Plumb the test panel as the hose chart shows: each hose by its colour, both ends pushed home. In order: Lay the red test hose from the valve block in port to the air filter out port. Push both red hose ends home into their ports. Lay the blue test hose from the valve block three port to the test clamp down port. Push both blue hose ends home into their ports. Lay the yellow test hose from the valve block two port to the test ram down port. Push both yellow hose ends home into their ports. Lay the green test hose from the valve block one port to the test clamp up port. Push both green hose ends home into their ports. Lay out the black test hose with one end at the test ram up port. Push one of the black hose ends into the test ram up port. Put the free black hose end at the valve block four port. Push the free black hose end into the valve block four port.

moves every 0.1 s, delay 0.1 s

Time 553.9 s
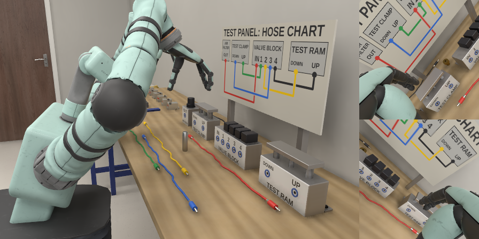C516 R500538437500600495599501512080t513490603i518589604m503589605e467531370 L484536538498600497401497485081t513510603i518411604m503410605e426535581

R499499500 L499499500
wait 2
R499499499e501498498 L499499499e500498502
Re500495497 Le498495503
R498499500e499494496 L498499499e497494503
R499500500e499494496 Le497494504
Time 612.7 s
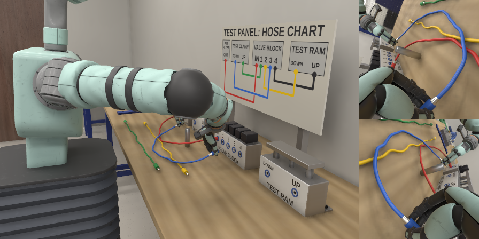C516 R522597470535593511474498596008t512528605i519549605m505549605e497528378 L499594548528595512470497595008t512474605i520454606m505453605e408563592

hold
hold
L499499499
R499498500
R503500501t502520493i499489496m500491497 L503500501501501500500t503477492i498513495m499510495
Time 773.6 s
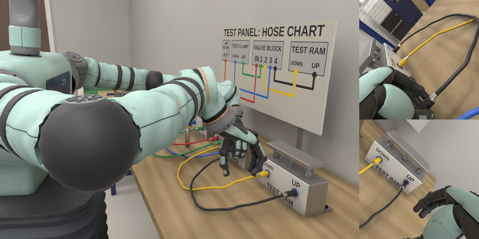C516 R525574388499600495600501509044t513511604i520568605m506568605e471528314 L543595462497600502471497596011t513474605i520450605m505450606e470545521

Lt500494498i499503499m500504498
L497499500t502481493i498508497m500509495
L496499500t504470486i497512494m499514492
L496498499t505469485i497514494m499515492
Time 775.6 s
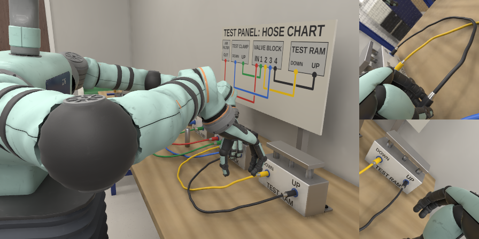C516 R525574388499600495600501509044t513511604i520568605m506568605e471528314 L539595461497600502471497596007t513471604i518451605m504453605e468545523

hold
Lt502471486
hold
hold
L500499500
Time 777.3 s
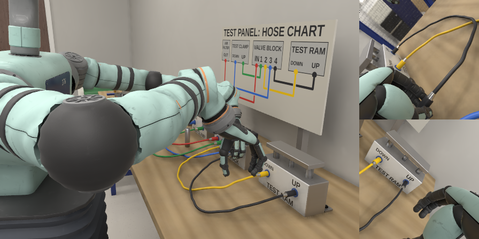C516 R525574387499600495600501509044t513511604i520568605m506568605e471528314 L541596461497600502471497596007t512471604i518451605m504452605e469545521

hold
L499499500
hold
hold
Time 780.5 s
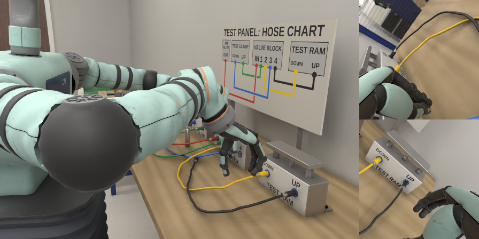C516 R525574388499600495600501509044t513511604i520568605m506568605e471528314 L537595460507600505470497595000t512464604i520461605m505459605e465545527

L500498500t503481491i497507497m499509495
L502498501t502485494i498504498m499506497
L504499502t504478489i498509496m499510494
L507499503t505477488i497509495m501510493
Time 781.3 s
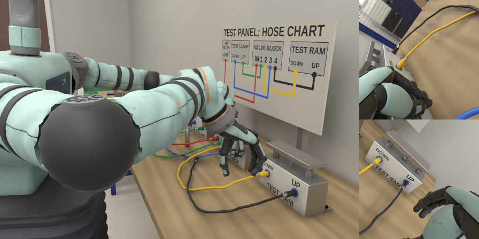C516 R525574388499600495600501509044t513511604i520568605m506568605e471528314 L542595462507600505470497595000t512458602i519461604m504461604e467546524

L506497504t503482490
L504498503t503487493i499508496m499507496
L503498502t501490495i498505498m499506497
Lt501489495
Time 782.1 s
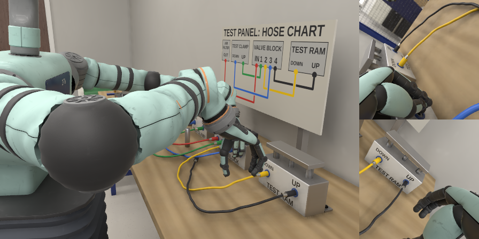C516 R525574388499600495600501509044t513511604i520568605m506568605e471528314 L543595462507600505470497595000t513457602i520460605m505460604e468546523

L491497498t501489495i497507497
Lt500494497i498505498m500504498
Lt499498499i498503498m499501499
Lt498499500i498503499m499501500
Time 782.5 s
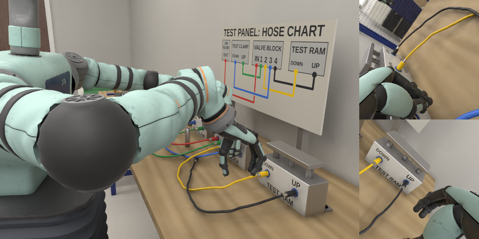C516 R525574387500600495600501509044t513511604i520568605m506568605e471528314 L540595461507600505470497595000t515458602i521459605m506461604e467545525

L499499500t500489495i497507497m499505497
Lt501484492i496510496m499508496
Lt500493497i497506498m499503498
Lt500495498i497504498
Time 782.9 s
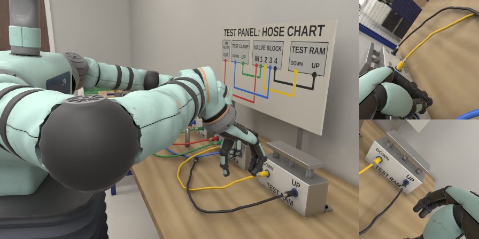C516 R525574388499600495600501509044t513511604i520568605m506568605e471528314 L540595461507600505470497595000t513457602i520460605m505461604e467545525

Lt501495498i498505498
Lt501494497
hold
Lt501493497
Lt502490495i498506497m500504498
Lt502489495i498507497m500505498
hold
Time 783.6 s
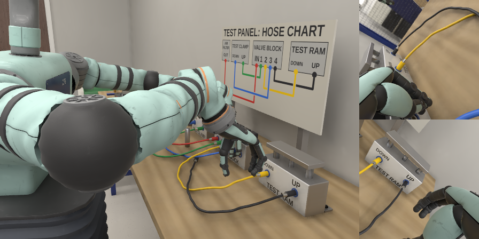C516 R525574388499600495600501509044t513511604i520568605m506568605e471528314 L540595461507600505470497595000t513457602i520460605m504461603e467545525

Lt502487493i497508496m500506496
Lt500501500i498501499m501500499
Lm501500500
Lt502485492i496508496m499507496
Rt500503500i500497500m500496500 L498496500t502483490i496511495m499508495
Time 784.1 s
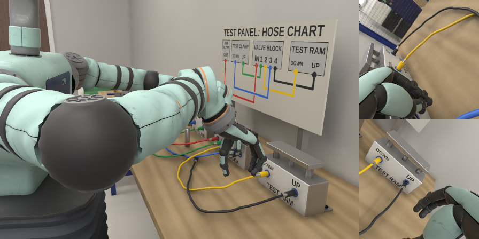C516 R525574388499600495600501509044t513511604i520568605m506568605e471528314 L540595461507600505470497595000t514457602i521459605m505461603e467545525

Rt500509500i500491500m500491500 L495485498t500493496i498504498m499501498
Rt500502500i500499500m500499500 L489474496500499500500t498511502i499492501m500490501
R498498501500499500500t501509499i499496500m500497499 L478471493500494500500t499523503i501485501m501483502
R496500502500498500500t500503500i500496500m500495500 L470474491499489501500t499524504i501485501
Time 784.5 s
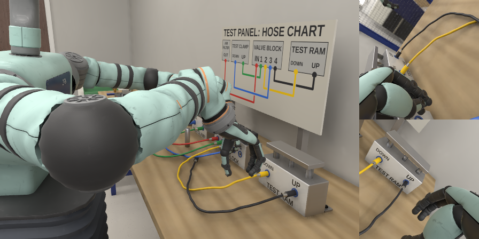C516 R525574388499600495600501509033t513517604i520562605m506562606e471528314 L538589460507600505470497595000t513455601i520458605m505462602e466542527

R492503507500497500500t500503500m500495500 L471483492498486502500m501484504
R488506513500497500500t500502500i500495500m500495500 L475493495498483502500i499494500
R485509517500497500500t500505499i500497499m500498499 L481499497498482502500
R483511520500497500500t501513497i499494498m500495498 L484502498498482502500
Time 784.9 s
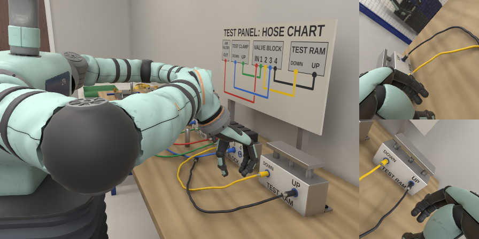C516 R522576391499600495599501513026t513520604i520558605m506558605e471529315 L527582458505600505450498586022t512478605i521443606m506443605e461535534

R482511520500497500500t500499500i500499500m500499500 L485503499498482501500
R482511519500497500500t500503500i500497500m500497500 L485503499499482501500
R482511519500497500500t499494502i500503501m500502501 L486503499499482502500
R482510519500497500500i500502501 L486503499498482502500
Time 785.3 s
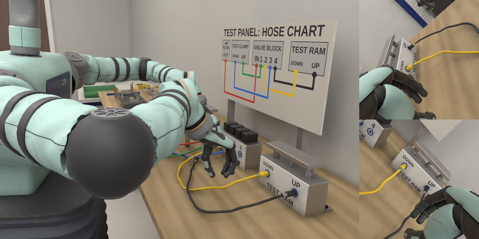C516 R514581399500600495598501518017t513525603i520555605m506555605e475533320 L520584459502600503428499569024t513479605i520442606m506442606e459534537

R483511519500497500500 L485503499498482502500
R483511519501497500500t500499500 L485503499499482501500
R483511519500497500500 L486504499499482501500
R484510517500497500500 L487503499499483502500
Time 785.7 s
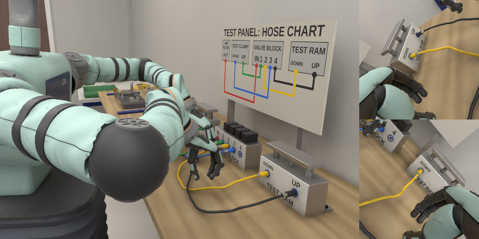C516 R507587408500600495597501522022t513522605i520557606m506557605e479537325 L514586459499600501411499546024t513479605i520442606m506442606e459535536

R487507514500497500500 L490502499499487501500
R490505510 L492501499499491500500e504498495
R495502505 L495499499500495501500
hold
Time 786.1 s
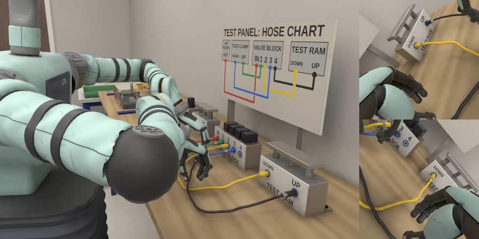C516 R502591414500600495597501526022t513522604i520557606m506557605e481541331 L509588460498600499404498527024t513479605i520442606m506442606e461535535

L499499500500500500500
hold
hold
R498511503501505498500
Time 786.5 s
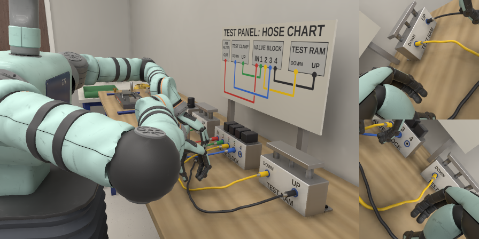C516 R501591415500600495597501526022t513522604i520557606m506557605e481541331 L509588460497600499403497526024t513479605i520442606m506442606e461534535

R498523506501509496500
R498526506501508497500
R498525503501505498500
R498519501
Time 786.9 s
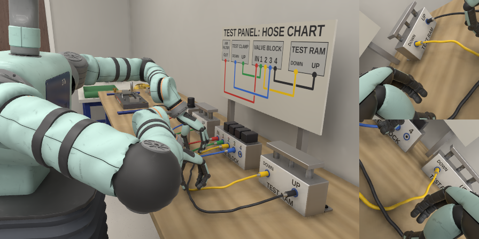C516 R502600417503600496599498517022t513522604i520557606m506557605e482548335 L509588460497600499403497526024t513479605i520442606m506442606e461534535

R499512500 L499498499
hold
R499500500
hold
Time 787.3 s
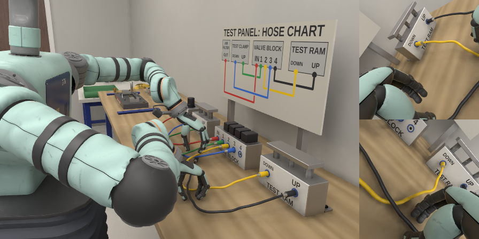C516 R501606417504600496599496515022t513522604i520557606m506557605e481553336 L509588460497600499403497526024t513479605i520442606m506442606e461534535

hold
Rt500504500i500494499m500496500
hold
Rt500505500i500494500m500495500
Rt500505500i500496500m500495500
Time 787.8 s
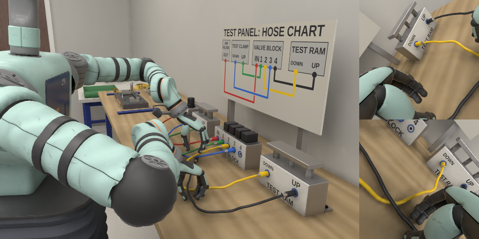C516 R501606417504600496599497515016t512524604i520552605m506554605e481553336 L509588460497600499403497526024t513479605i520442606m506442606e461534535

Rt500505500i500496500m500495500
Rt500505500i500495500m500495500
Rt500506500i500495500m500495500
Rt500506500i500495500m500495500
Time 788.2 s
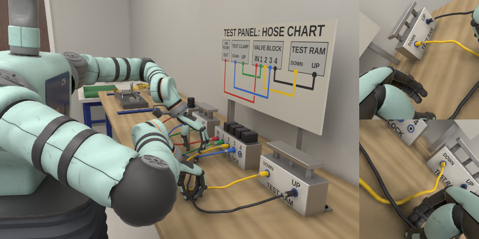C516 R501606417504600496599497515007t512528605i520547605m506548605e481553336 L509588460497600499403497526024t513479605i520442606m506442606e461534535

Rt500507499i500494499m500495500
Rt500509499i500494499m500495500
Rt500506499i500494498m500494499
Ri499498499
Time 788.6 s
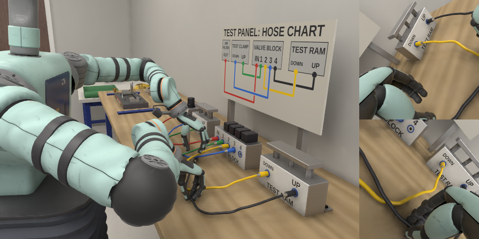C516 R501606417504600496599497515003t513528606i521544606m506544606e481553336 L509588460497600499403497526024t513479605i520442606m506442606e461534535

R499501499t501514496i498494498m499494497
Rt501521493i496491497m498491495
Rt502526490i496488495m498489493
hold
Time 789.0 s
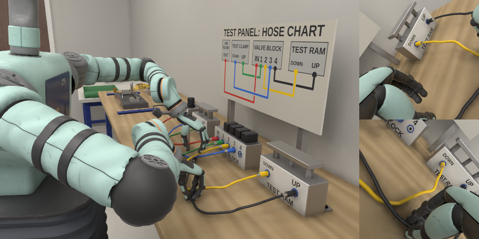C516 R501606417504600496599496515002t512528606i521543606m506544606e481553336 L509588460497600499403497526024t513479605i520442606m506442606e461534535

Rm498489494
hold
hold
R503500492500507500500i496490496
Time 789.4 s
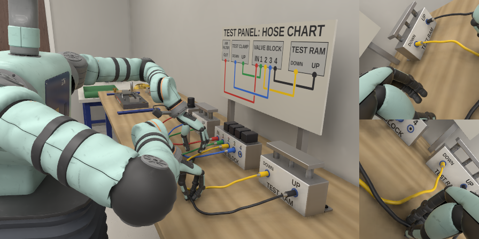C516 R501606417504600496599497515002t513529606i521542606m506544606e481553336 L509588460497600499403497526024t513479605i520442606m506442606e461534535

R507500484500513500500
R509500481500514500500
R509500480500513499500
R510500480499512499500
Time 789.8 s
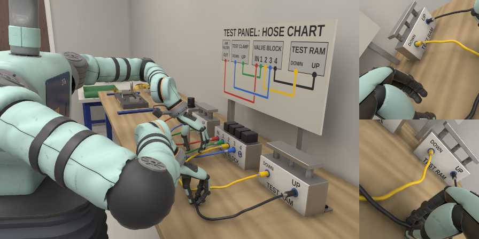C516 R505606411503600496600497498001t512529606i521542605m506544606e480553334 L509588460497600499403497526024t513479605i520442606m506442606e461534535

R511500481499511500500
R512500480500510500500
R512500479500509500500
R512500478500509500500e497493490
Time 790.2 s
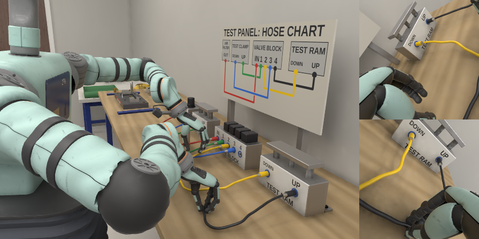C516 R510606403502600495598497482001t512529606i521542605m506544606e478552330 L509588460497600499403498526024t513479605i520442606m506442606e461534535

R513500479499508499500
R513500481499507499500
R511500483500506500500
R507500489500504500500
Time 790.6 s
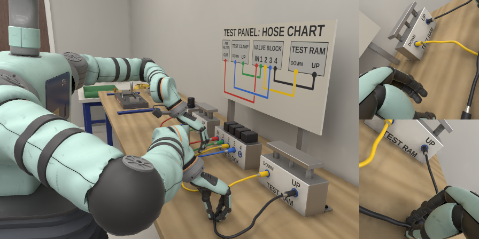C516 R516606394502600495595497470001t512529606i521542605m506544606e477549326 L509588460497600499403498526024t513479605i520442606m506442606e461534535

hold
hold
R499500499
L499499499500499500500
L497502497500494500500
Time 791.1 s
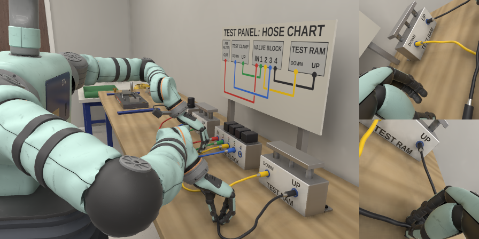C516 R517606393502600495595497468001t512529606i521541605m506544606e476549325 L509588460497600499403497526024t513479605i520442606m506442606e461534535

L495505495500488500500
L494508493500484500500
L494509493500482500500
L493509492500482500500
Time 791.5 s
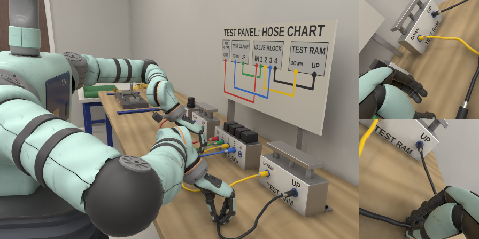C516 R517606393502600495595497468001t512529606i521541605m506544606e476549325 L507591459497600498401497510024t513479605i520442606m506442606e465536531

L493510492500482500500
L493511493501482500500
L494511493501483500500
L496515495500489500500
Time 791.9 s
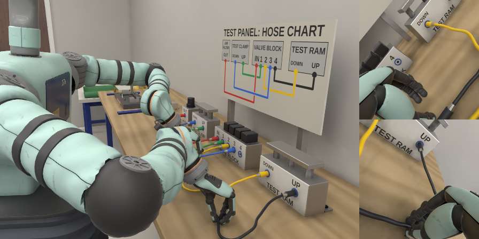C516 R517606393502600495595497468001t512529606i521541605m506544606e476549325 L503596456498600497402497482024t513479605i520442606m506442606e470539522

L498518497500495500500
L499516499
L499511500
hold
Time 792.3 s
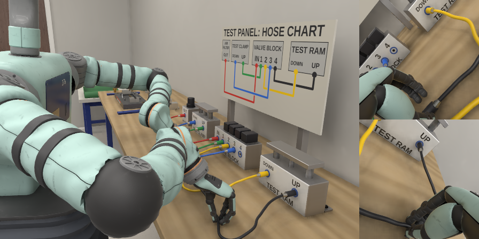C516 R517606392502600495595497468001t512529606i521541605m506544606e476549325 L502603455498600497404497471025t513479605i520442606m506442606e472543517

L498501500
hold
hold
Lt500496500i500504500m500503500
Lt500494500i500506500m500506500
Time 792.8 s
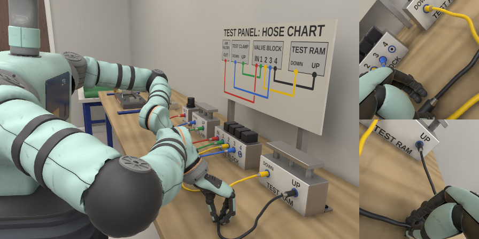C516 R517606392502600495595497468001t512529606i521541605m506544606e476549325 L502604455498600497404498471024t513479605i520442606m506442605e472544517

hold
Lt500493500i500507500m500506500
L500501501t500493500i500506500m500506500
Lt500492500i500506500m500506500
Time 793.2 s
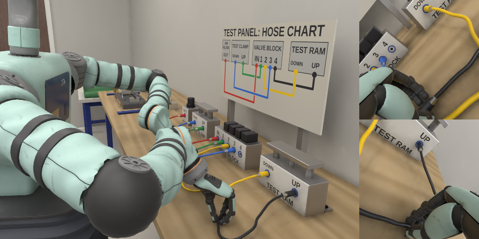C516 R517606392502600495595496468001t512529606i521541605m506544606e476549325 L502604455498600497404497471016t512477605i520448606m506448606e472544517

Lt500490499i500507500m500506500
Lt500494498i500507499m500501499
Lt501488497i499503498m499503498
Lt501481494i498505497m499506496
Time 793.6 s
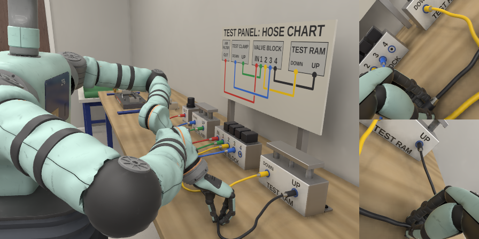C516 R517606392502600495595497468001t512529606i521541605m506544606e476549325 L502604455498600497404497471011t512476606i521453606m506452606e472544517

Lt502474491i498507496m499509496
Li498508497
hold
Li498509497m499509496
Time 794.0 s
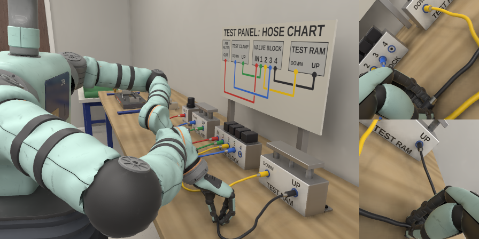C516 R517606392502600495595497468001t512529606i521541605m506544606e476549325 L502604455498600497404497471008t512474606i520453605m506453605e472544517

hold
Rt502524491
R500499500t502515495i498499499m499497497
R500497500t501496498i500514501m500512499 L500500501
R500488500500499500500t501484499i500521501m500519499 L502492500502506500500
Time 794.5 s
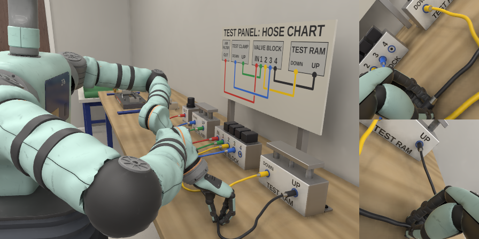C516 R517606392502600495595497468001t512529606i521542605m505544606e476549325 L502604455498600497404497471008t512474606i521453606m505453605e472544517

R500479500500498500500t501480499i500521500m500520499 L505483499504512500500
R500478500500494500500t500480499i499516499m500515500 L506481498505514500500
R501481500500490501500t500486498m500507500 L506485498505516500500
R502482500500487501500 L508488498506517500500
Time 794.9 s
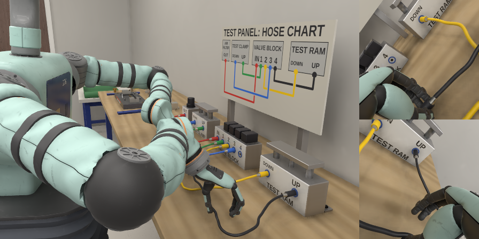C516 R518599392502600495596497473040t512512605i521564606m505565605e476545323 L505599455497600503401497485008t512474605i521453606m505452606e472540518

R503482500500486501500t500498500i500501500 L509490499506517499500
R503484500500486502500t500504501 L509491500505517499500
R503485500500486502500t500506501 L509491500505517500500
R503485500500485501500 L509491501505517499500
